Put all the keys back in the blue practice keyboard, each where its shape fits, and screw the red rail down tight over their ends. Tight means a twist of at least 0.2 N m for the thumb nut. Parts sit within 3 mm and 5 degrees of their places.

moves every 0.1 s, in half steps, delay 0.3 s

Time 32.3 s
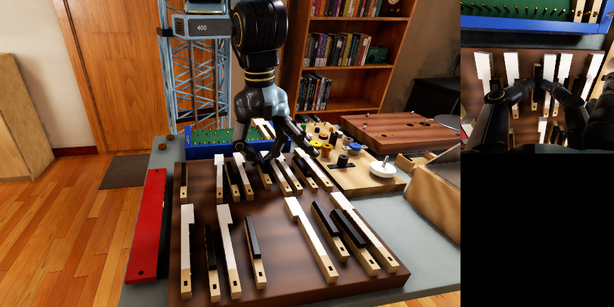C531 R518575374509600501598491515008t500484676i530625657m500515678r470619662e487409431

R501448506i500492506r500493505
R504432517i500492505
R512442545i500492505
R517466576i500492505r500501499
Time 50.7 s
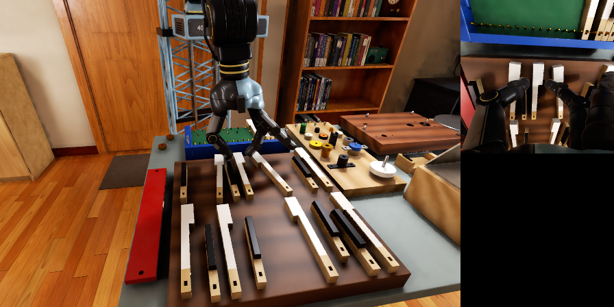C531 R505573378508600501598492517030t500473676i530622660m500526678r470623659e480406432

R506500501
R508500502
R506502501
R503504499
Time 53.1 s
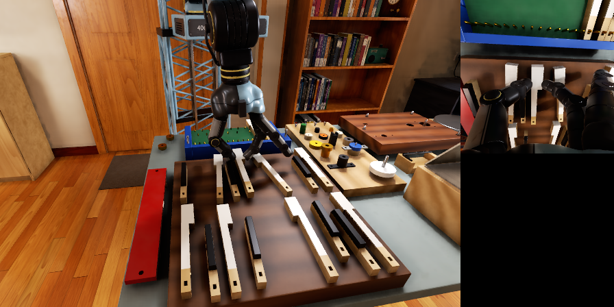C531 R505573378508600501598492517017t500478675i530611668m500518677r470611668e480406432

R511492601503500499500
R512496603i500499501r500497502
R512500603
R513500604
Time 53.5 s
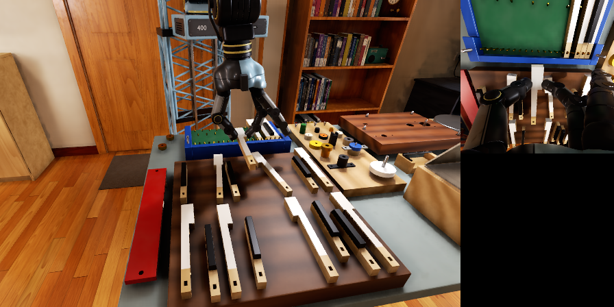C531 R507565391508600501598492517017t500478675i530608670m500518677r470607671e480395441

R513500604503498502500
R513498602
R511502596
R511506586503500499500
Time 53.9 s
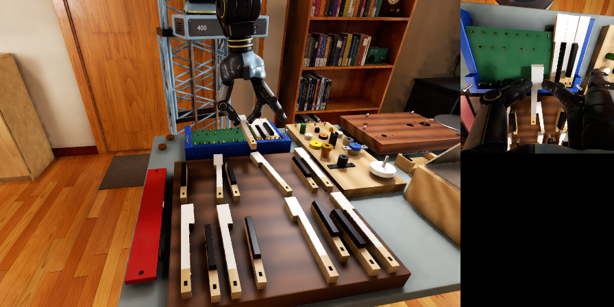C531 R510565413508600502598492517017t500478675i530606671m500518677r470604672e483389447

R507514558
R504522528
R500520507
R499510502
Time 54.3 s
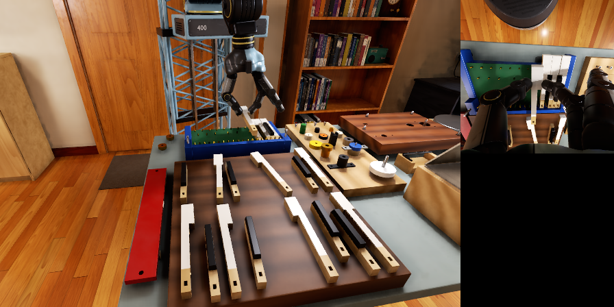C531 R512566433508600503598492517017t500478675i530606672m500518677r470604673e489385452

hold
hold
hold
hold
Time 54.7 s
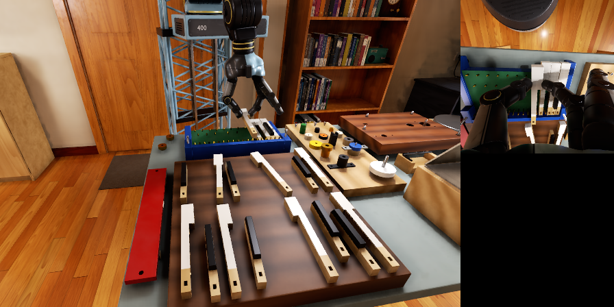C531 R512569435508600504598492517017t500478675i530606672m500518677r470604673e491387450

hold
R498504499499502502500
R498508499
R500510500501500503500
R500512500
R500516500
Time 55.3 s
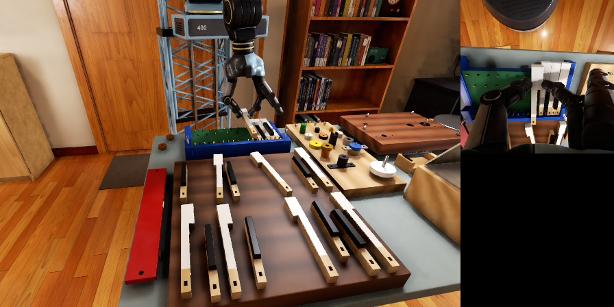C531 R512569434507600503598492517017t500478675i530606672m500518677r470604673e491387450

R501518498
R500518500
R500514500
R500508500500502500500
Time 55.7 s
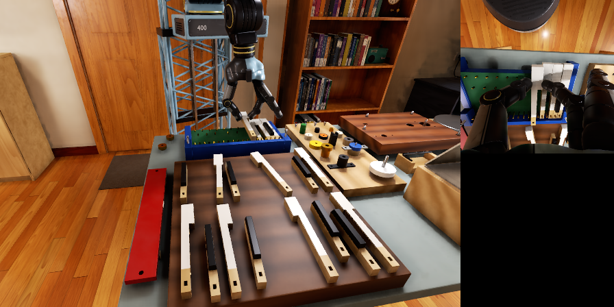C531 R512572434506600504598493517017t500478675i530606672m500518677r470604673e494390447

R502504501
R502502501
hold
hold
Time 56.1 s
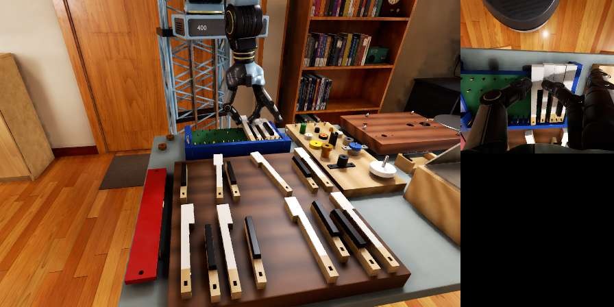C531 R512575434506600504598493516017t500478675i530606672m500518677r470604673e495392446

Rt500510497m500486495r500501499
Rt500503499i500501500m500495499r500501500
Rt500499500m500501500
hold
Ri500500501m500501500r500499501
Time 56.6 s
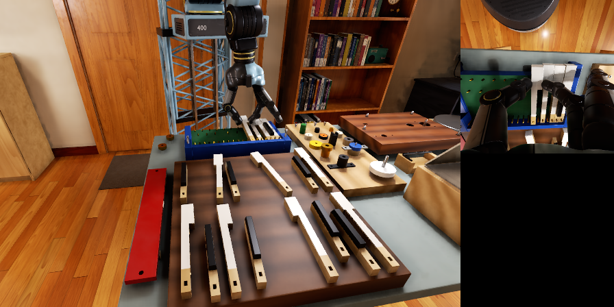C531 R512575434506600504599493516017t500478676i530606672m500518677r470604673e495392446

Rt500500499i500498502m500501500
Rt500498499i500499501m500504500
Rt500497499m500505500
Rt500497500m500505501
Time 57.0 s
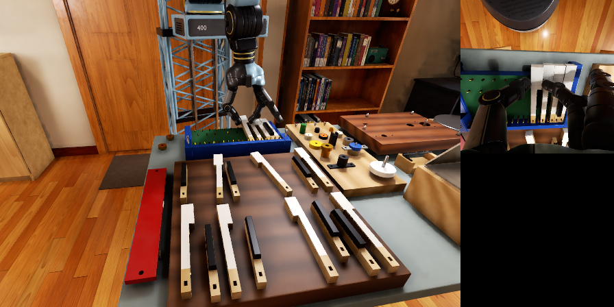C531 R512575434506600504599493516020t500476676i530607671m500519677r470605672e495392446

Rt500499500m500504501
R500498500
R500484500m500503501
R500468496i500504497r500503498
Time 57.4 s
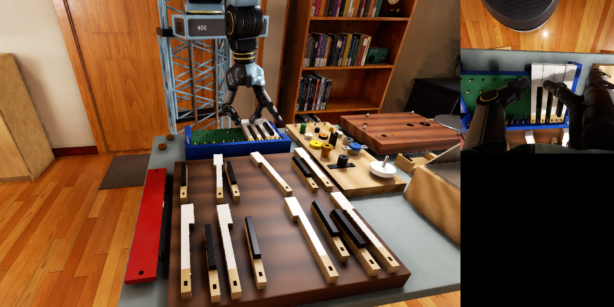C531 R512575434506600504599493516026t500473675i530604673m500522677r470604673e495392446

R503460469498498499500i500508495r500510493
R507464439498496499500i500514490r500509494
R510480410500494500500t500499500i500513491r500516488e485502498
R513494398500492500500i500507494e489520479
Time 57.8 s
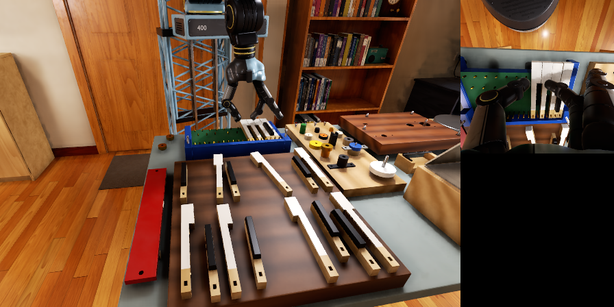C531 R512571434506600504599493516028t500473675i530605673m500525678r470604673e494389448

R515500392499490497500i500509492r500507494e488528469
R513500391498492499500i500508493r500505496e488530467
R512502392498492499500i500507494r500505496e489534465
R513502391497492498500r500505496
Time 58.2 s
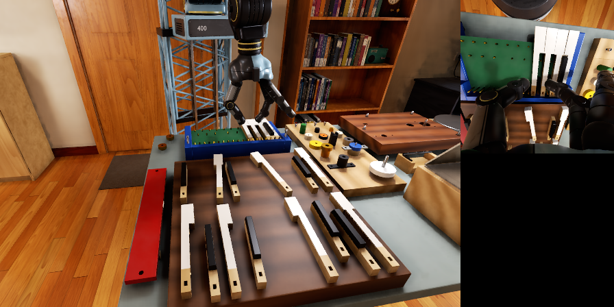C531 R515567414506600503598493521029t500473675i530616664m500525678r470618663e490389448

R513502395497492498500r500505496
R511504406498492499500
R509512435498494499500r500503497
R505520465r500503497
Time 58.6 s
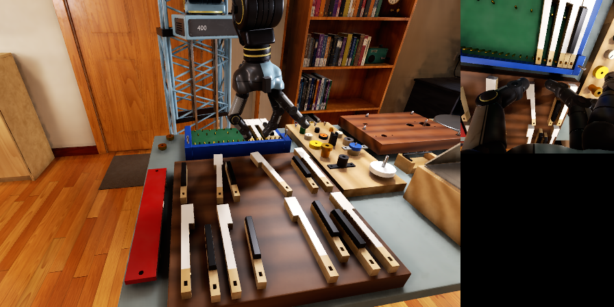C531 R518567388507600503596492528029t500472675i530624657m500525678r470622660e487398439

R500516488
Rr500504496
hold
hold
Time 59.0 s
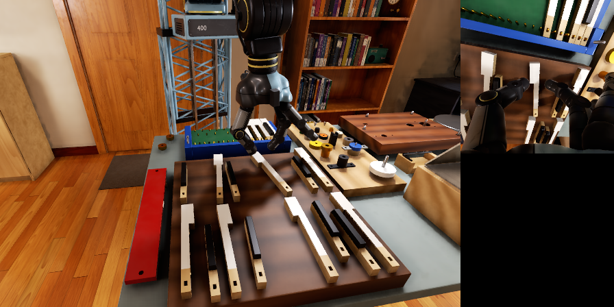C531 R519570379507600503595492530029t500472675i530624657m500525678r470622660e487404434

hold
R500506500500498500500r500503497
R497514501
R497518501500496500500r500504496
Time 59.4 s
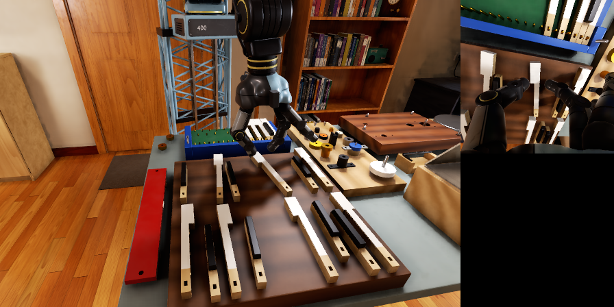C531 R519570379508600503595492530029t500472675i530624657m500525678r470622659e487404434

R497518501
R498520499r500503497
R498522499
R500518500
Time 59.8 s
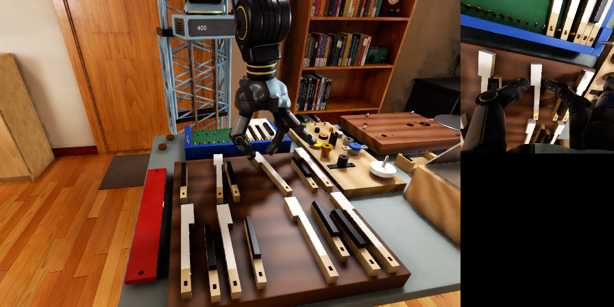C531 R519574379507600503594492533029t500472675i530624657m500525678r470621660e486407432

R500512500
Rr500503497
R500502500t500500501
hold
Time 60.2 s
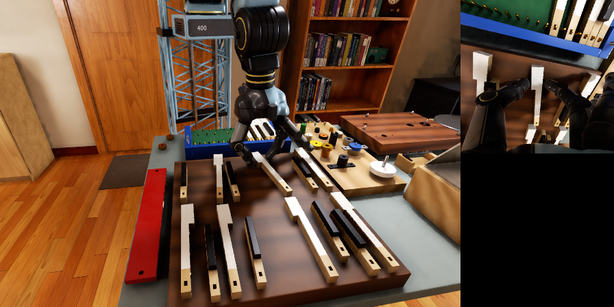C531 R519577379507600503594492533029t500472675i530624657m500525678r470620661e487409431

Rr500503497
Rm500499500r500506495
Rt500504500m500496500
hold
Rt500505500m500496500r500503497
Rt500504500m500496500
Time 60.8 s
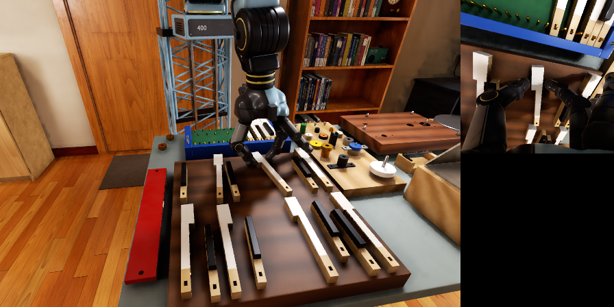C531 R518577379507600503594492533029t500473676i530624657m500525678r470619662e487409431

Rt500504500m500496500
Rt500502499m500496499r500502498
Rt500507498i500495505m500489496r500499500
Rt500511495i500493506m500482492r500496503
